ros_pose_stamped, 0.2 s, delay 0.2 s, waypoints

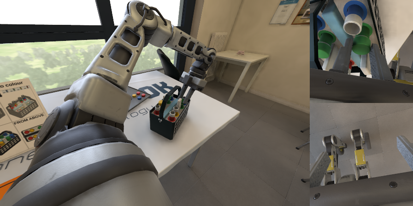R 351 -198 1047, 0 0 -100, 0 -100 0, 110. L 430 361 907, -38 4 -92, -9 -100 0, 29. Base. Head 58 36. Camera 86 74 1192, 43 69 -59, 85 -53 0
right_pose: {position: {x: 0.3509, y: -0.1982, z: 1.0471}, orientation: {x: 1.000, y: 0.000, z: 0.000, w: 0.000}}
right_gripper: {position: 0.1100}
left_pose: {position: {x: 0.4296, y: 0.3613, z: 0.9068}, orientation: {x: -0.980, y: 0.046, z: 0.194, w: 0.009}}
left_gripper: {position: 0.0289}
base: {forward: 0.0000, left: 0.0000, turn_left: 0.000}
head: {pan: 1.012, tilt: 0.627}

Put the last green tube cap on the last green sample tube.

left_pose: {position: {x: 0.4296, y: 0.3612, z: 0.9070}, orientation: {x: -0.980, y: 0.045, z: 0.193, w: 0.013}}
left_gripper: {position: 0.0339}
base: {forward: -0.0007, left: 0.0000, turn_left: 0.000}
head: {pan: 1.010, tilt: 0.627}
